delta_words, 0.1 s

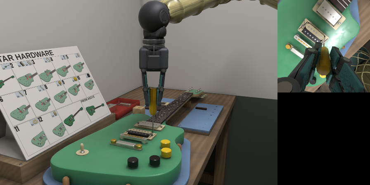R 42 207 767, 0 100 0, 100 0 -4, 20. Base. Camera 379, 0 24 97, 100 0 0

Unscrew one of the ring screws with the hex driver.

R left 1 up 1 cw 27 close 20 B500500500
